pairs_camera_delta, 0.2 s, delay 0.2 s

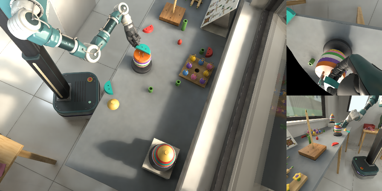R -33 -297 1301, 58 77 -26, -4 35 94, 14, tips 14 27 124, 23 56 126, 7 57 125, -10 43 56, -21 42 51. Base. Camera 2061, 4 -38 -93

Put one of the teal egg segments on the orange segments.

position x=+0 y=+0 z=+0 grip=+8 thumb thumb_x=-1 thumb_y=-7 thumb_z=+0 index index_x=+0 index_y=+0 index_z=-1 middle middle_x=+0 middle_y=+1 middle_z=+0 ring ring_x=+0 ring_y=-1 ring_z=+0 little little_x=+0 little_y=+0 little_z=+0 | base forward=+0 left=+0 turn_left=+0.0
